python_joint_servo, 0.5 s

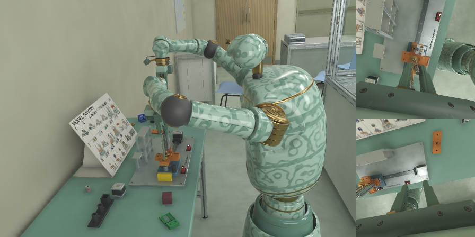R joints 140 40 -107 86 -105 122 2, 542 -241 299, 1 1 -100, 0 -100 -1, 33. L joints 126 26 -99 99 -93 91 -47, 502 47 202, -1 -22 -98, -100 -1 2, 18. Torso joints 212. Base. Camera 234 1140 704, 17 -91 -37, -99 -15 -8
right.servo_j([2.450, 0.700, -1.866, 1.509, -1.839, 2.128, 0.037])
right.gripper.move(0.033)
left.servo_j([2.192, 0.462, -1.735, 1.723, -1.616, 1.581, -0.816])
left.gripper.move(0.018)
torso.move(0.212)
base.move(0.000, 0.000, 0.000)

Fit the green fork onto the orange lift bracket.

right.servo_j([2.449, 0.699, -1.866, 1.509, -1.839, 2.128, 0.038])
left.servo_j([2.285, 0.573, -1.758, 1.789, -1.621, 1.685, -0.812])
